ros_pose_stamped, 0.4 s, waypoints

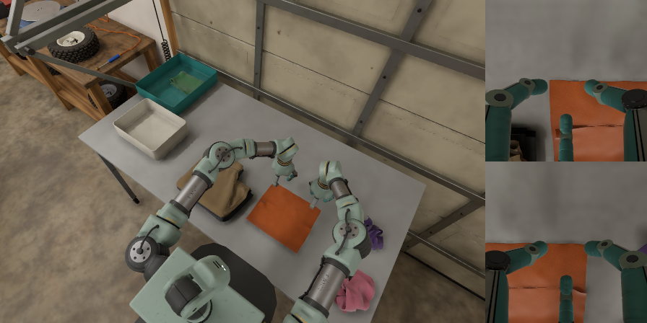R 643 -81 884, 3 0 -100, -51 -86 -2, 53, tips 0 -35 147, 30 17 147, -30 18 147. L 642 101 885, 4 0 -100, 50 -87 2, 54, tips 0 35 147, 30 -17 147, -30 -17 146. Base. Camera 30 -130 1959, 45 33 -83, 58 -81 0
right_pose: {position: {x: 0.6429, y: -0.0812, z: 0.8843}, orientation: {x: -0.965, y: 0.262, z: -0.016, w: 0.006}}
right_gripper: {position: 0.0534}
right_thumb: {thumb_x: 0.0000, thumb_y: -0.0347, thumb_z: 0.1469}
right_index: {index_x: 0.0299, index_y: 0.0170, index_z: 0.1467}
right_middle: {middle_x: -0.0302, middle_y: 0.0176, middle_z: 0.1468}
left_pose: {position: {x: 0.6423, y: 0.1011, z: 0.8845}, orientation: {x: 0.966, y: 0.259, z: 0.017, w: 0.006}}
left_gripper: {position: 0.0536}
left_thumb: {thumb_x: 0.0000, thumb_y: 0.0346, thumb_z: 0.1469}
left_index: {index_x: 0.0303, index_y: -0.0174, index_z: 0.1471}
left_middle: {middle_x: -0.0303, middle_y: -0.0175, middle_z: 0.1463}
base: {forward: 0.0000, left: 0.0000, turn_left: 0.000}

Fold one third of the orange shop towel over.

right_pose: {position: {x: 0.6437, y: -0.0841, z: 0.8603}, orientation: {x: -0.965, y: 0.262, z: -0.015, w: 0.006}}
right_thumb: {thumb_x: 0.0000, thumb_y: -0.0341, thumb_z: 0.1468}
right_index: {index_x: 0.0295, index_y: 0.0169, index_z: 0.1466}
right_middle: {middle_x: -0.0294, middle_y: 0.0175, middle_z: 0.1467}
left_pose: {position: {x: 0.6453, y: 0.1011, z: 0.8616}, orientation: {x: 0.966, y: 0.259, z: 0.016, w: 0.005}}
left_gripper: {position: 0.0538}
left_thumb: {thumb_x: 0.0000, thumb_y: 0.0347, thumb_z: 0.1468}
left_index: {index_x: 0.0302, index_y: -0.0173, index_z: 0.1472}
left_middle: {middle_x: -0.0303, middle_y: -0.0176, middle_z: 0.1462}
